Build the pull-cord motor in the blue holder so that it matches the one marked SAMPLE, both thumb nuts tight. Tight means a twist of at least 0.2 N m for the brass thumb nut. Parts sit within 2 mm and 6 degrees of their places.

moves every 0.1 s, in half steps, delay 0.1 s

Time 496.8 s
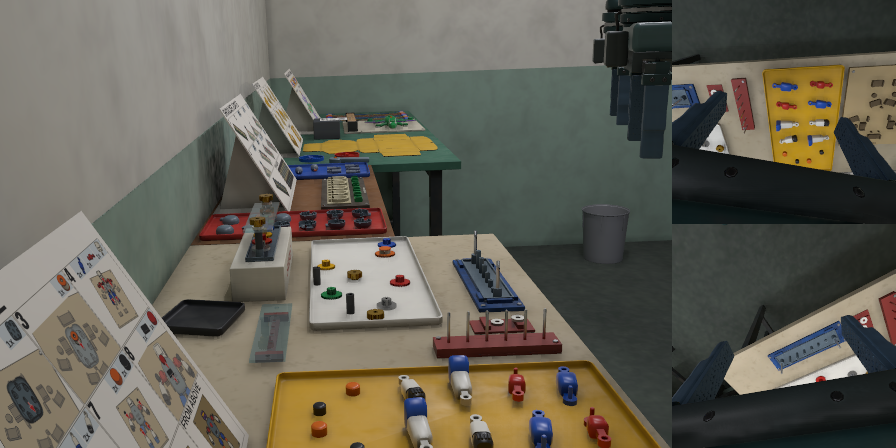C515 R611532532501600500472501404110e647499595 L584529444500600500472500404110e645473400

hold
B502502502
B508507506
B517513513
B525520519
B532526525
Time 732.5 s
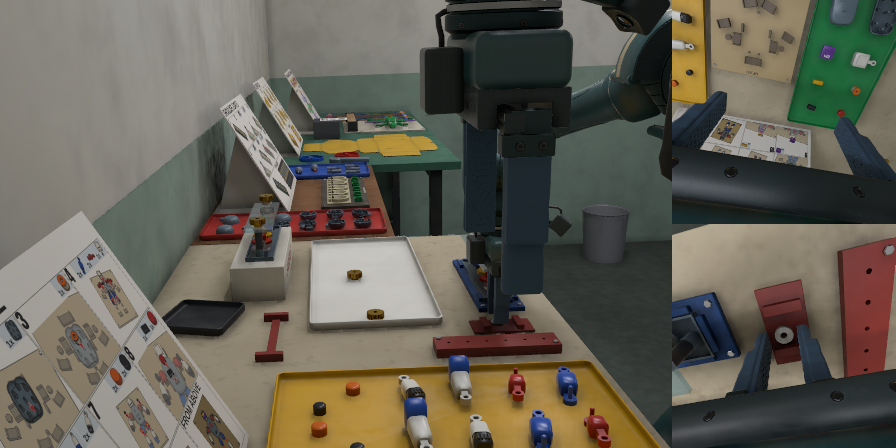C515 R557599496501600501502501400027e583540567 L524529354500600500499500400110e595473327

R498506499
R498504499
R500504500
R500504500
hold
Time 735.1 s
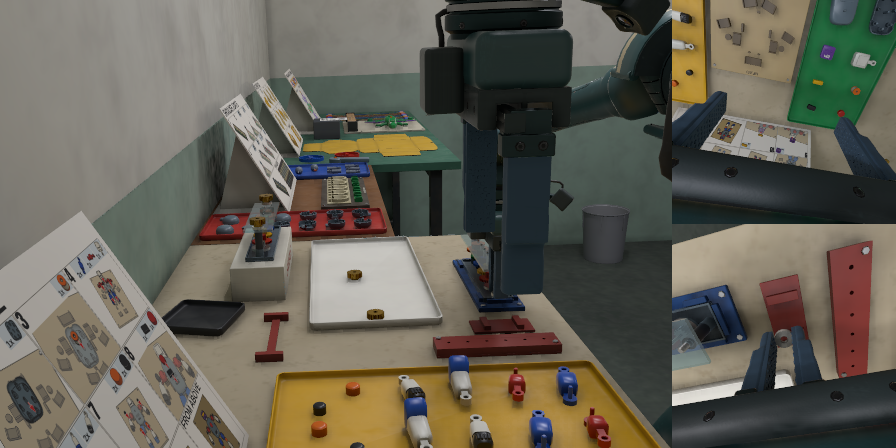C515 R557587495500600501502501400017e582536567 L524529354500600500499500400110e595473327

R506448522
R507460537
R510478551
R513492561
R513498559
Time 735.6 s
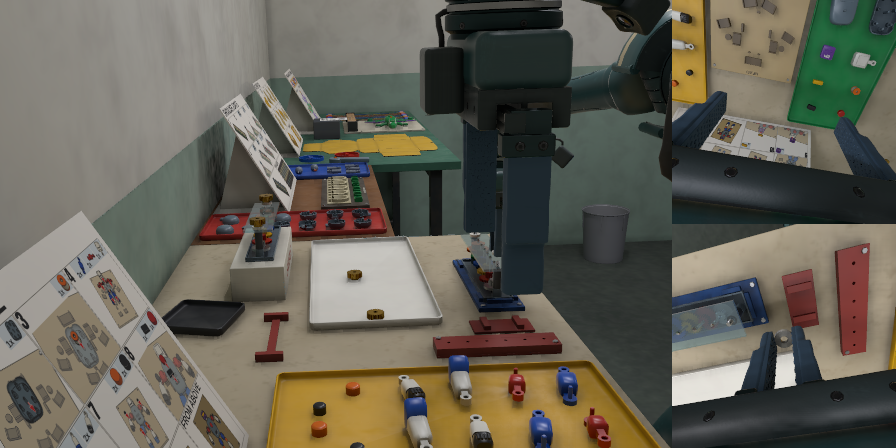C515 R558575503500600501502501400017e588528573 L524529354500600500499500400110e595473327

R514500553
R511504543
R508506533
R503506519
R502506507
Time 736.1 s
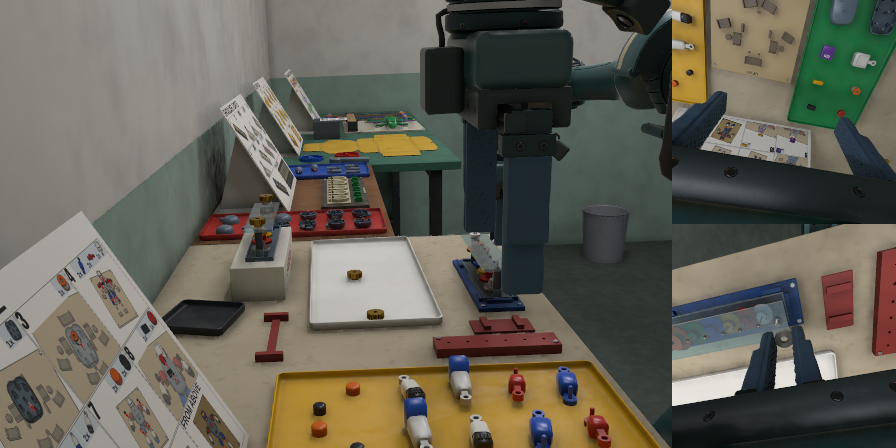C515 R561576516501600501502501400017e604521579 L524529354500600500499500400110e595473327

R499506502
R499504502
hold
hold
hold
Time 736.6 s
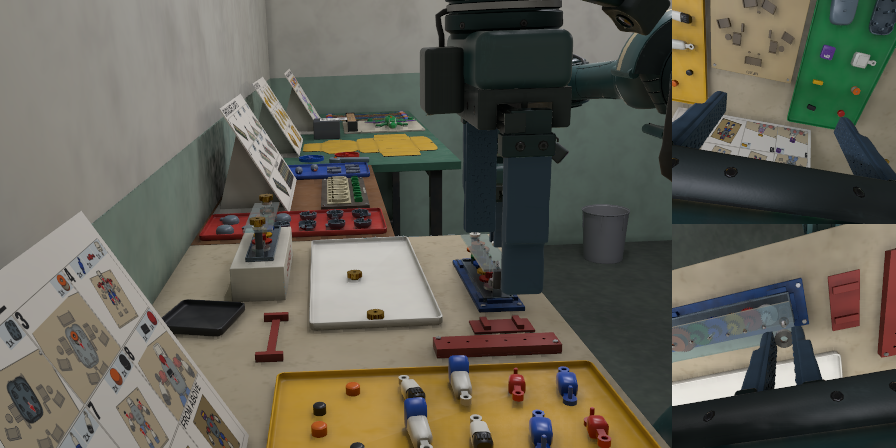C515 R561577517501600501502501400017e605521580 L524529354500600500499500400110e595473327

R502502501
R502506501
R502508501
R502510501
R500510500
R500512500
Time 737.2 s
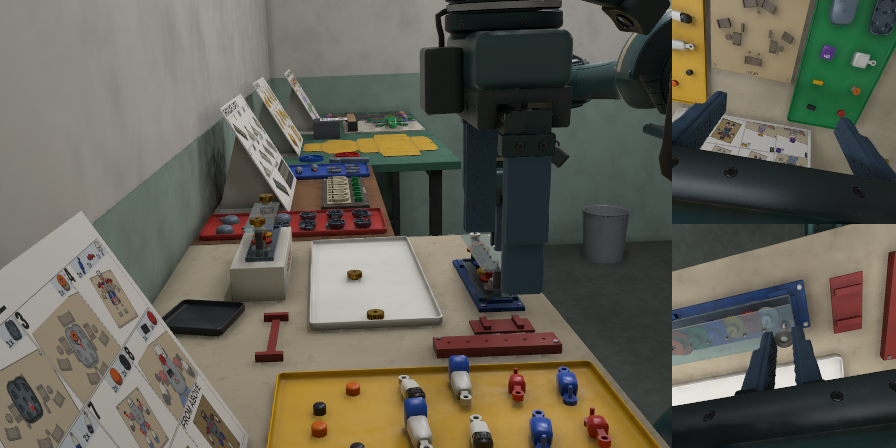C515 R562579517501600501502501400017e606521580 L524529354500600500499500400110e595473327

R500512500
R500512500
R500510500
R498510499
R498508499
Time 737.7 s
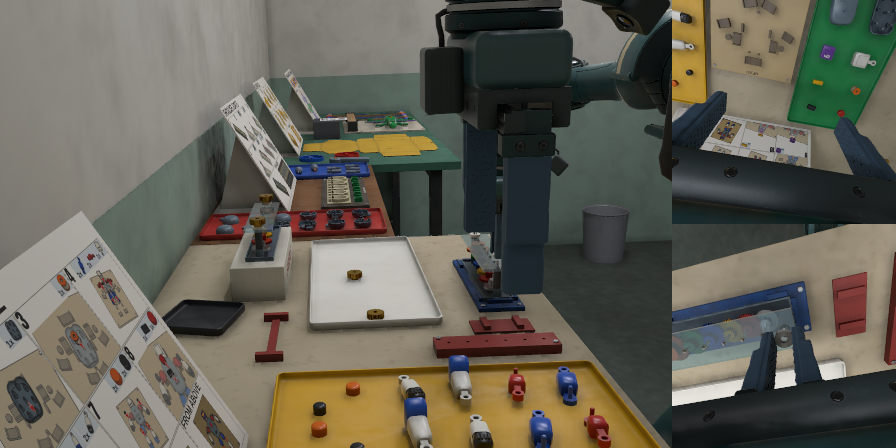C515 R562582518501600501502501400017e606522580 L524529354500600500499500400110e595473327

R500506500
R500506500
R502504501
R502504501
R500504500
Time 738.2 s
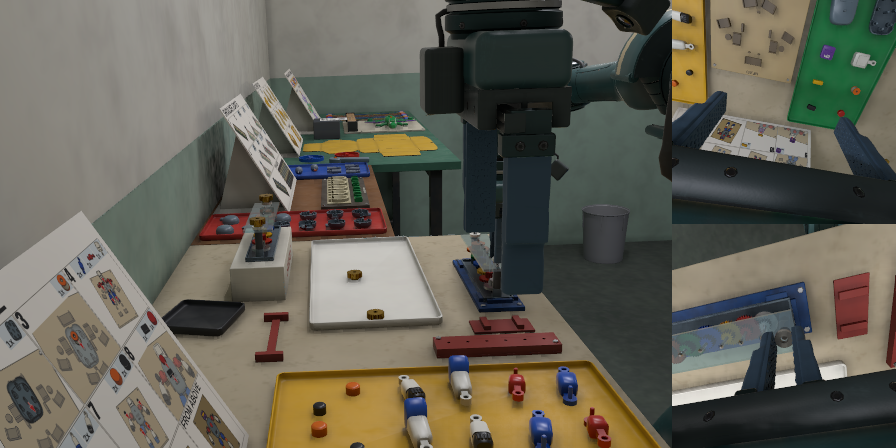C515 R562583517501600501502501400017e605522580 L524529354500600500499500400110e595473327

hold
R500504500
R500504500
R500504500
hold
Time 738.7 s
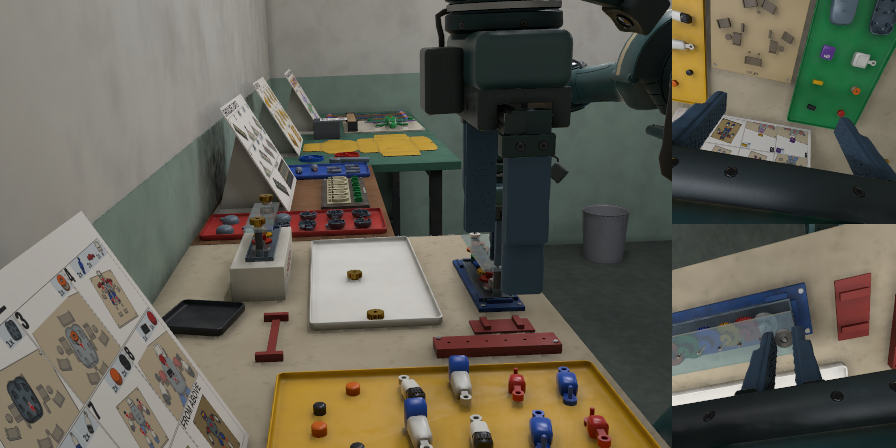C515 R562584517501600501502501400017e605523579 L524529354500600500499500400110e595473327

R500504500
hold
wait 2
R500502500
hold
R500502500
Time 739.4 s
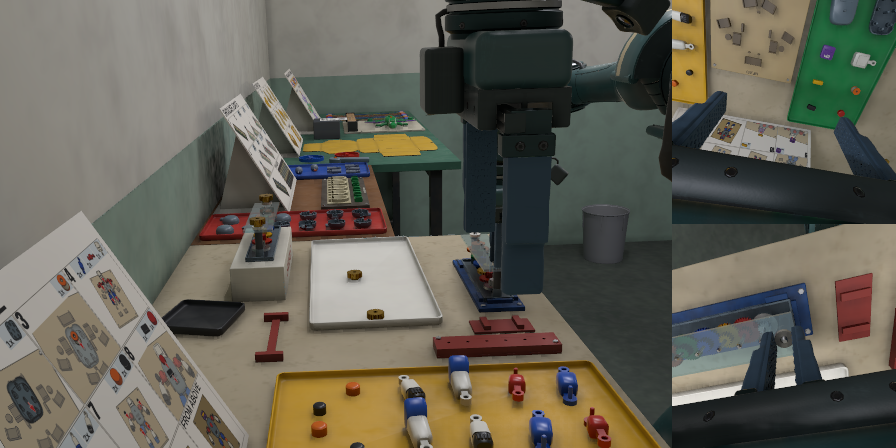C515 R562585517501600501502501400017e605523579 L524529354500600500499500400110e595473327

R497502501
hold
hold
hold
R500500500500500500515
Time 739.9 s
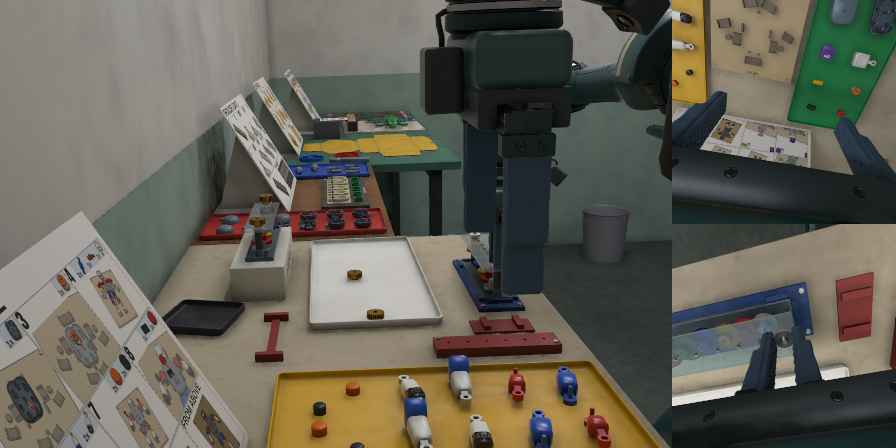C515 R561585518501600501502501400017e605523579 L524529354500600500499500400110e595473327

R500500500500500500513
hold
hold
hold
hold
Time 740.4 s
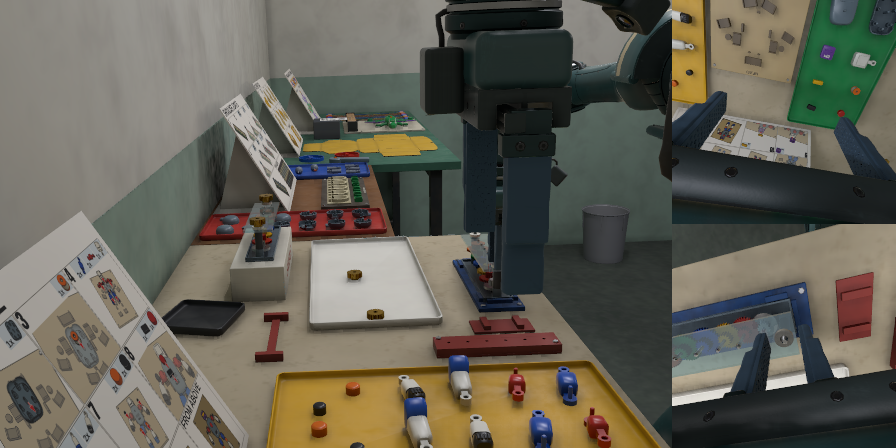C515 R561585518501600501502501400030e605523579 L524529354500600500499500400110e595473327

R501494498500500500508
R501484498
R500472500
R497466501500502500500
R488466497500514500500
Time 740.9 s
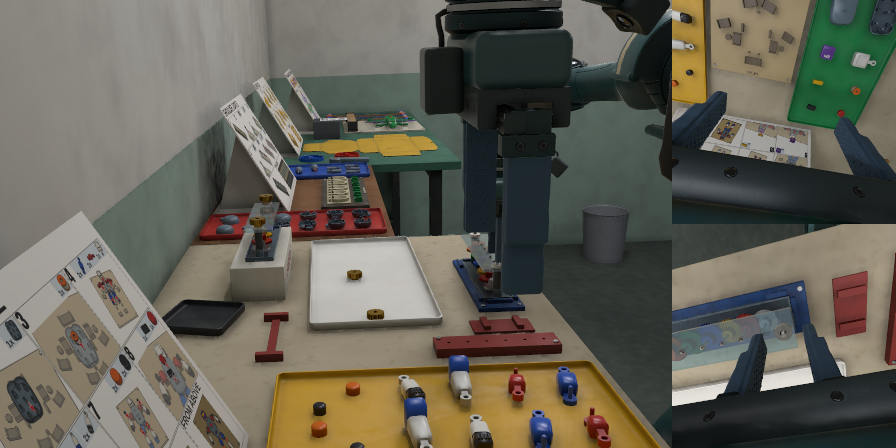C515 R561581517501600501501501400038e605522580 L524529354500600500499500400110e595473327

R474470494500526500500
R463482490500534500500
R456494487500538500500e458512488
R453502488500538500500
R451504487500538500500
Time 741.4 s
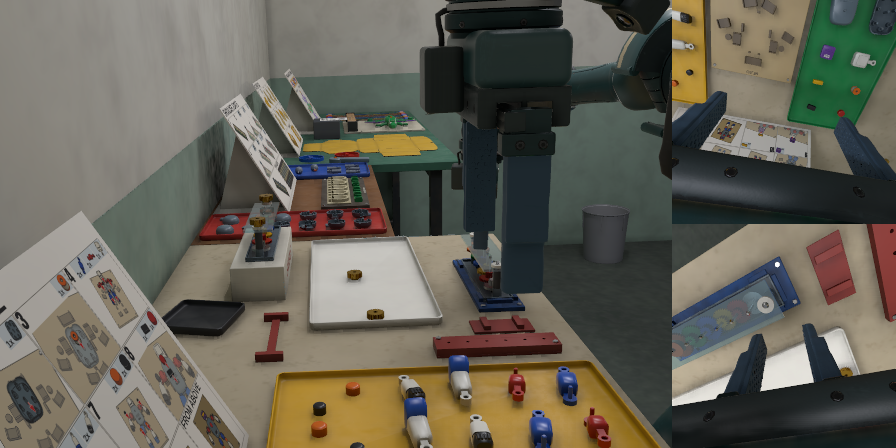C515 R553576515501600500474501403038e598524577 L524529354500600500499500400110e595473327

R454502486500538500500
R452500485500538500500
R451500487499538502500
R452502490499538502500
R451502487500538500500
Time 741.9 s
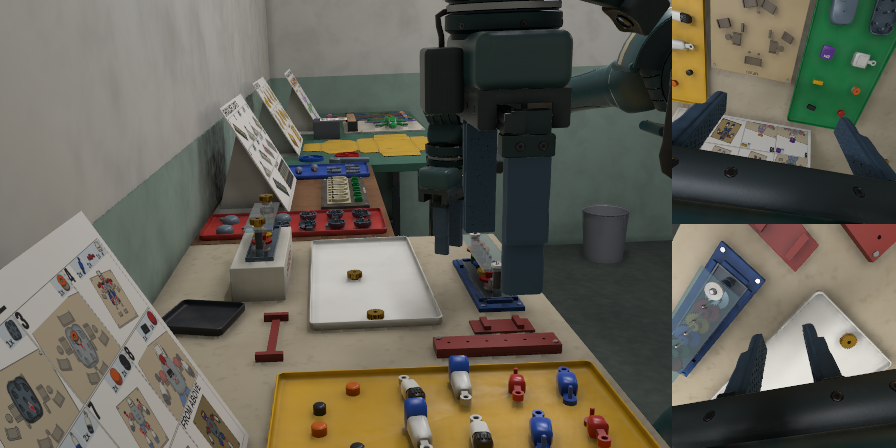C515 R540576512501600500442500419038e587528572 L524529354500600500499500400110e595473327

R450500485500538500500
R452502485500538500500
R454502486500538500500
R453502488501538503500
R453504488501538503500
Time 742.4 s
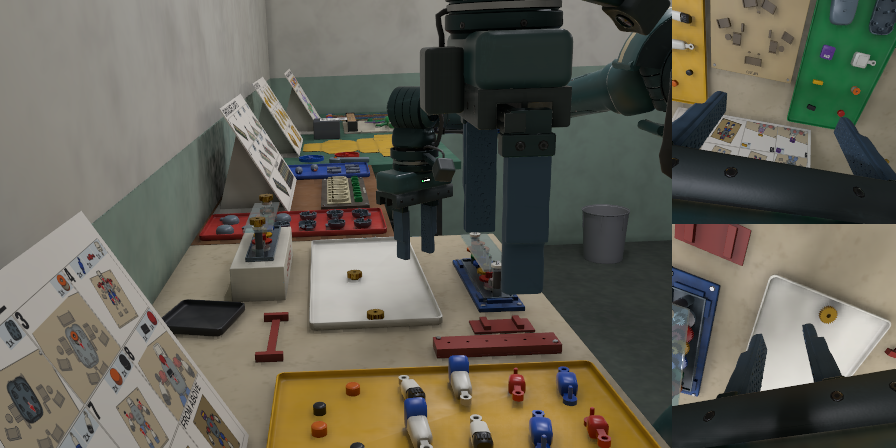C515 R527577508501600500417501445038e577532565 L524529354500600500499500400110e595473327

R453506488500538500500
R453506488500538500500
R458512488500538500500
R463522490499538502500
R475532492499536502500
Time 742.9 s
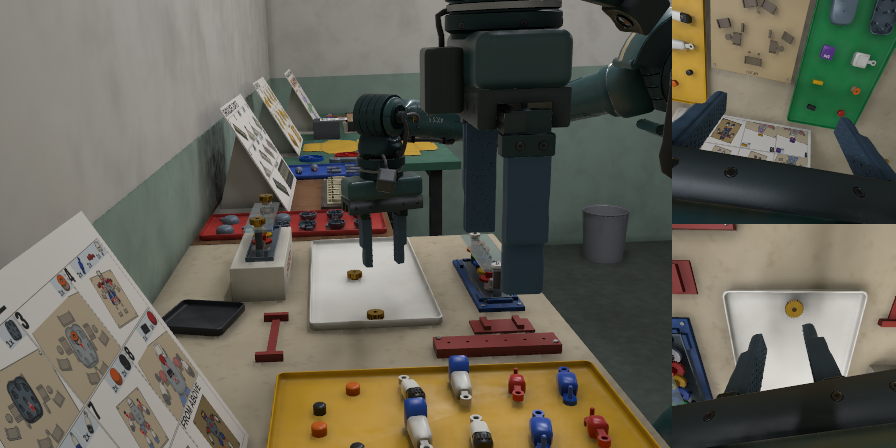C515 R515579505501600499402501478038e569534558 L524529354500600500499500400110e595473327

R488536497500532500500
R496534499500520500500
R500526500499508502500
R500518500499502502500
R499510502
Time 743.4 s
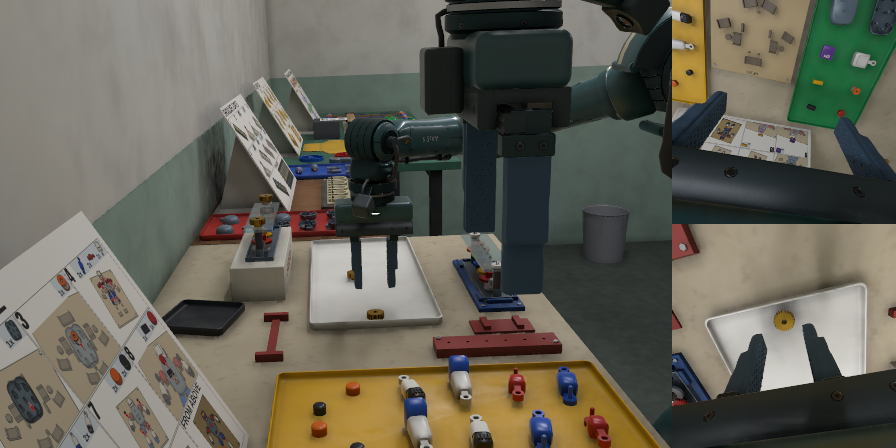C515 R512588505500600499400500498038e568538555 L524529354500600500499500400110e595473327

R500506500
hold
R500502500
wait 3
R500504500500500500503
R500510500
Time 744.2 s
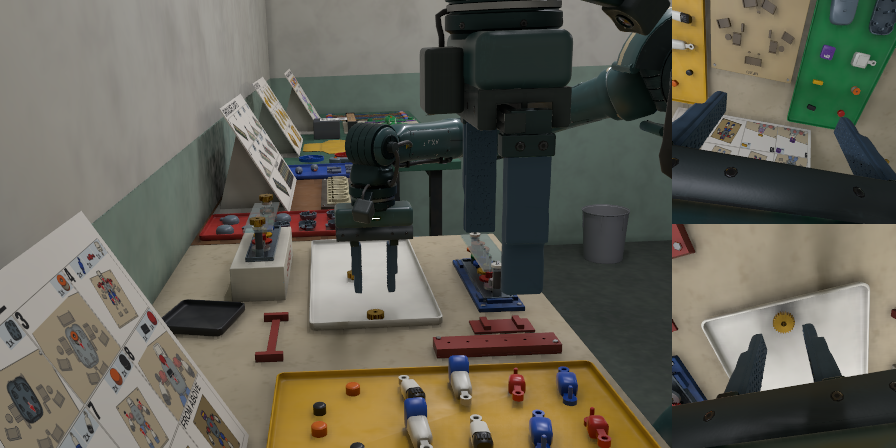C515 R512589505500600499400500498038e568539555 L524529354500600500499500400110e595473327

R502520501
R502526501500500500495
R502530501
R500532500
R500528500
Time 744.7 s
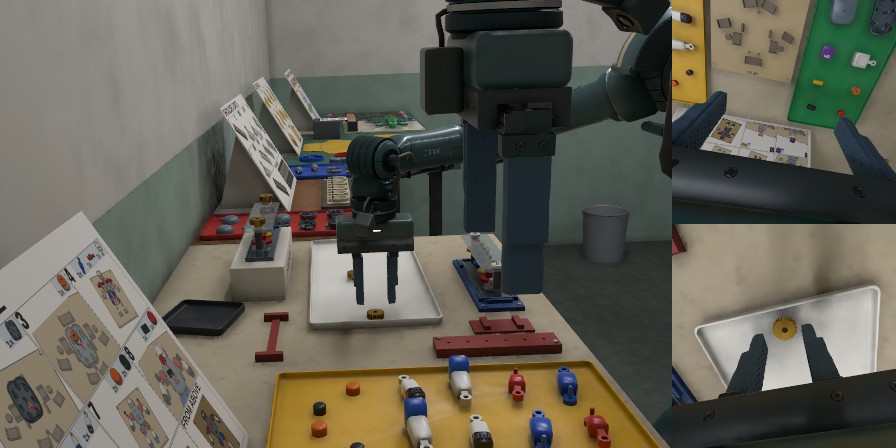C515 R513594505500600499400500498036e569540555 L524529354500600500499500400110e595473327

R500522500
R498514499
R498508499
R500504500
R500504500
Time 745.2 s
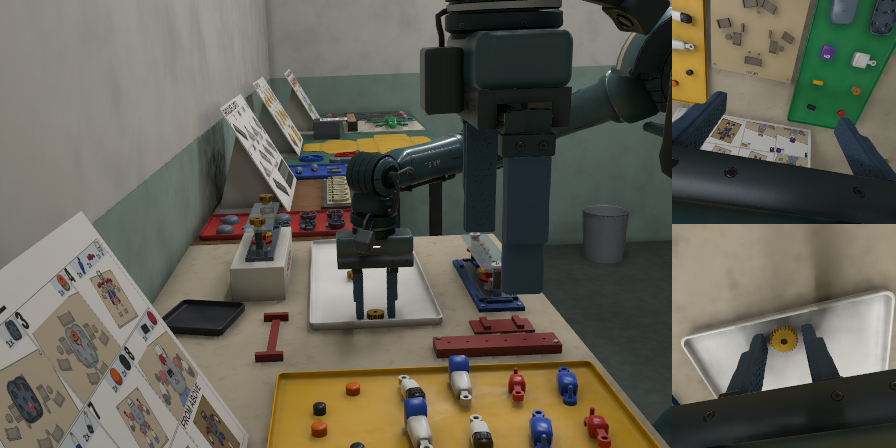C515 R512600505500600499400500498036e569542554 L524529354500600500499500400110e595473327

hold
hold
hold
R500500500500500500464
hold
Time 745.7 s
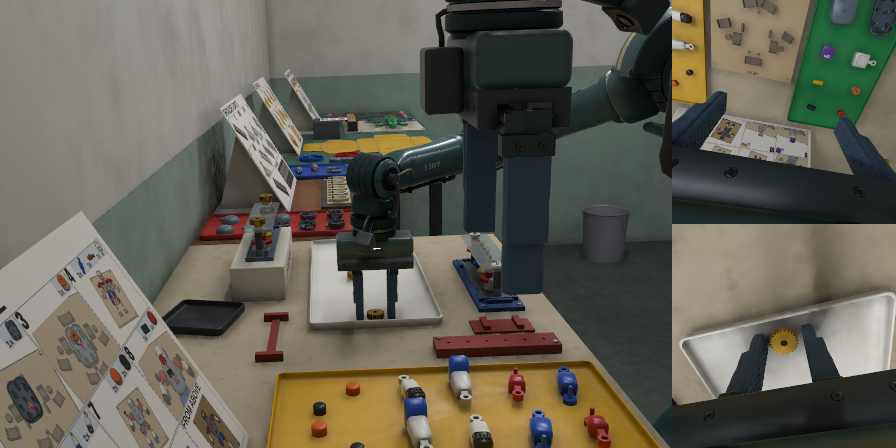C515 R512600505500600499400500498034e570543554 L524529354500600500499500400110e595473327

hold
hold
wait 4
R500492500
R500482500
R500470500
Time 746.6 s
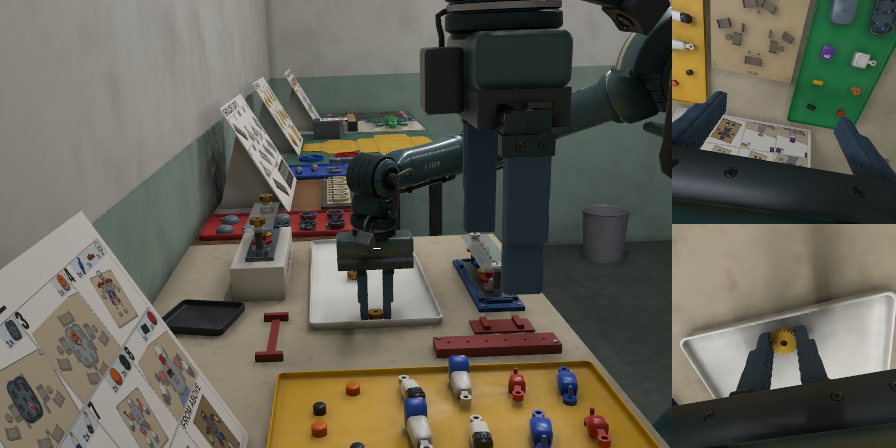C515 R512600505500600499400500498023e570542554 L524529354500600500499500400110e595473327

R500460500501496498500
R501452498501482498500
R501448498500468500500
R500446500500462500500
R501444503500462500500
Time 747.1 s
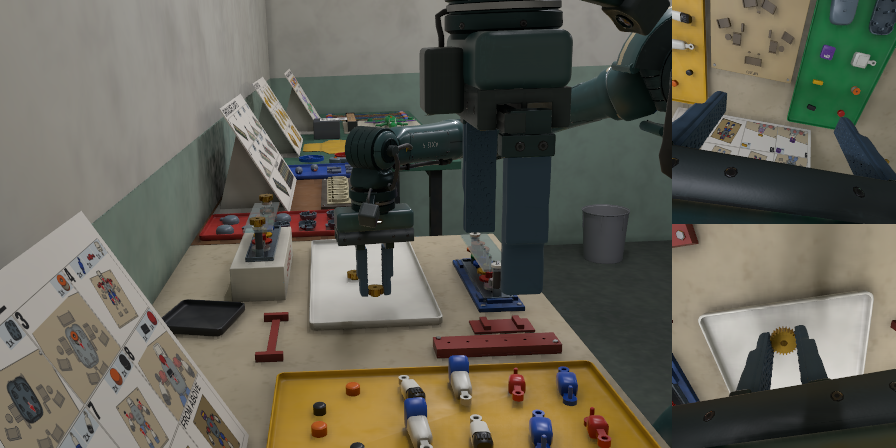C515 R512589505501600499401501486023e568538555 L524529354500600500499500400110e595473327

R507446503500462500500
R516450504500462500500
R528460507500462500500
R539470511501462498500
R547480512500462500500
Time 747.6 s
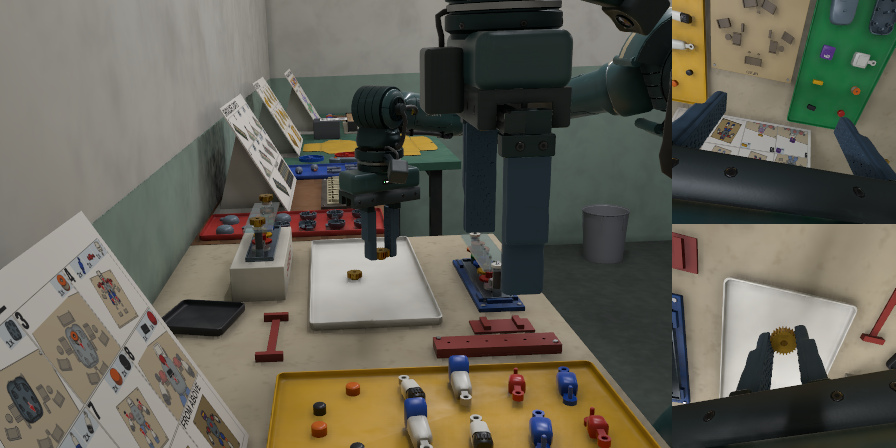C515 R516575505500600500413500451023e569532558 L524529354500600500499500400110e595473327

R551490512500462500500
R552498514501462498500
R550500515501462498500
R552502514500462500500
R554502515500462500500
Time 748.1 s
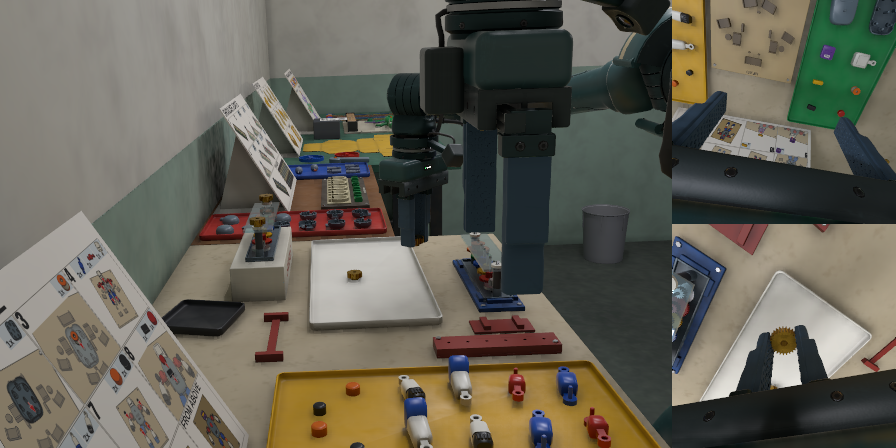C515 R529572509500600500436501423023e577529566 L524529354500600500499500400110e595473327

R554500515501462498500
R555498513501462498500
R555500513500462500500
R552500514500462500500
R552500516501462498500
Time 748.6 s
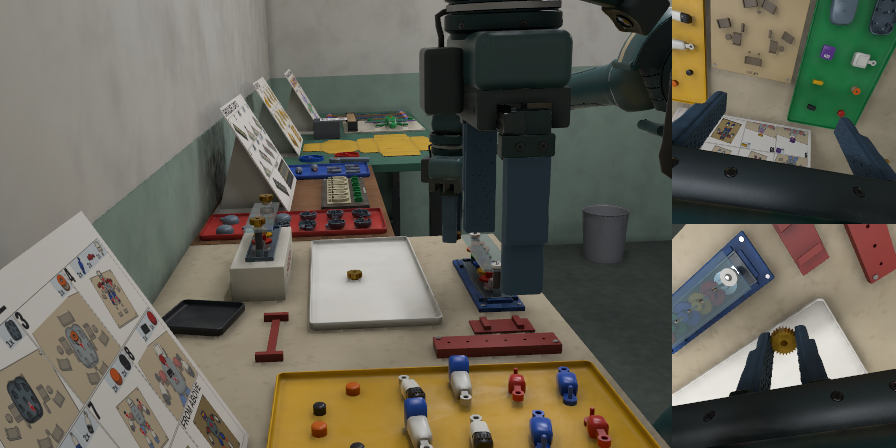C515 R544572512500600501467501406023e589526573 L524529354500600500499500400110e595473327

R552500514501462498500
R549502511498466499500
R545502511498472499500
R537502510500484500500
R529504509
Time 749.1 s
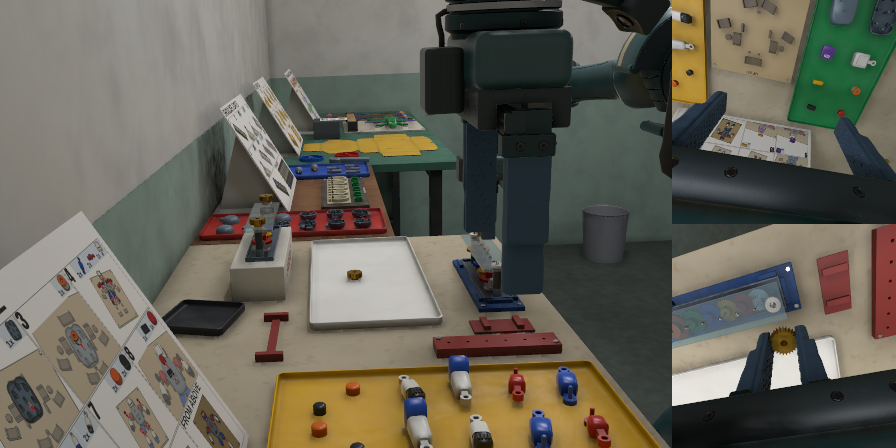C515 R557573516500600500499500400023e601521579 L524529354500600500499500400110e595473327

R516506504
R506506502
R501506503
hold
R500502500
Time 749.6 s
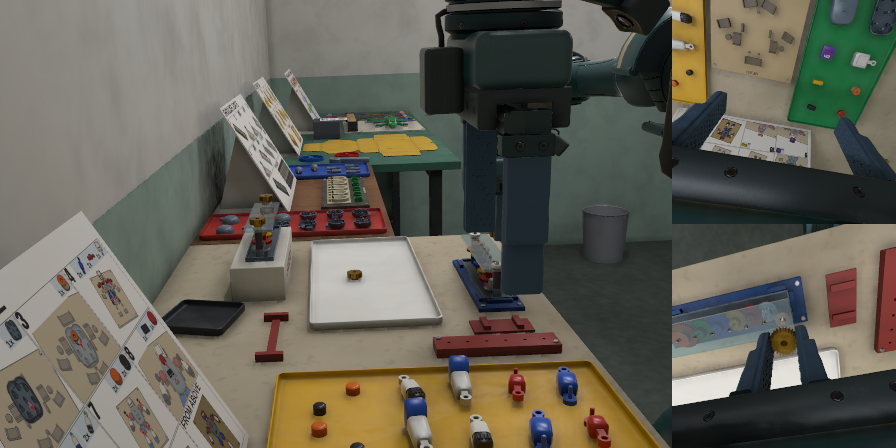C515 R561574517500600501502501400023e605520580 L524529354500600500499500400110e595473327

hold
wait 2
R502504501
R502512501
R502520501
R501524503
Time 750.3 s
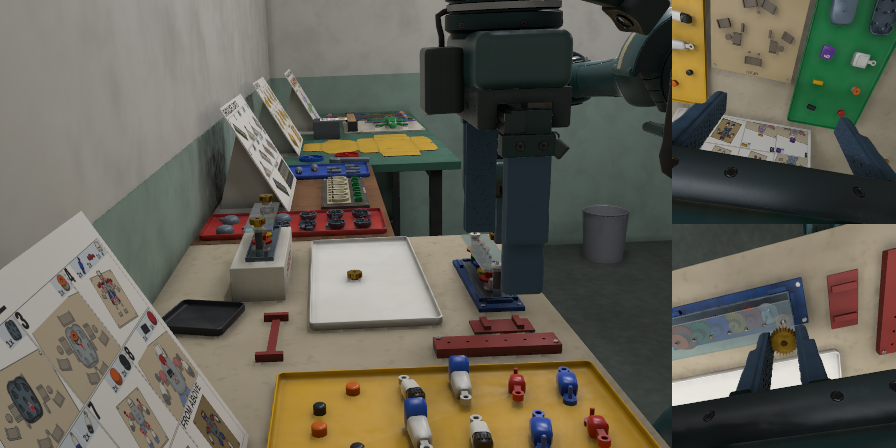C515 R562576517500600500501500400023e606520580 L524529354500600500499500400110e595473327

R502524501
R501520498
R501514498
R498508499
hold
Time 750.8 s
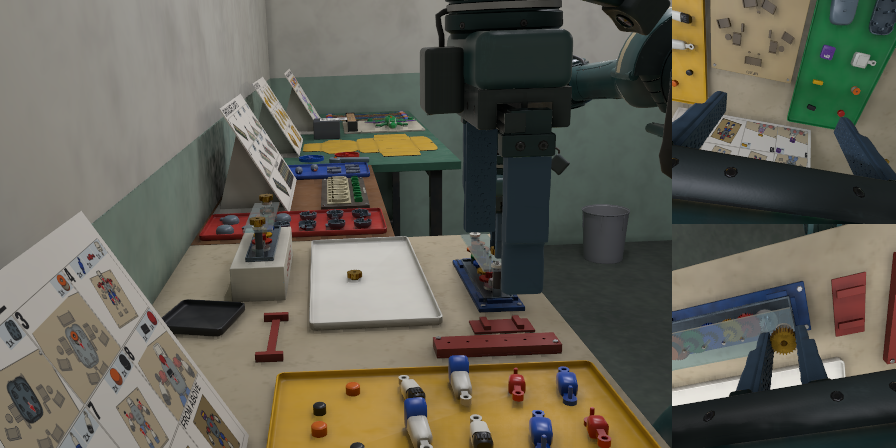C515 R562581517500600501501501400023e606521580 L524529354500600500499500400110e595473327

hold
R500500500
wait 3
R499502502
hold
R500504500
hold
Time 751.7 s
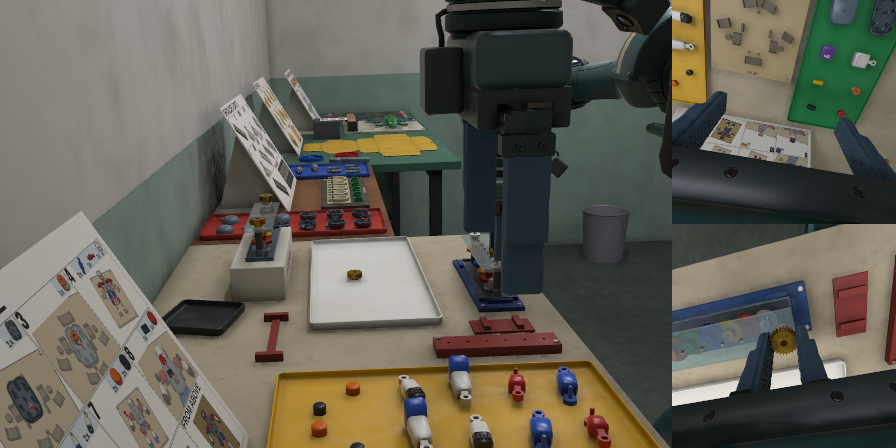C515 R562582518500600500501500400023e606521580 L524529354500600500499500400110e595473327

R500502500
R500502500
hold
R500502500
R500504500
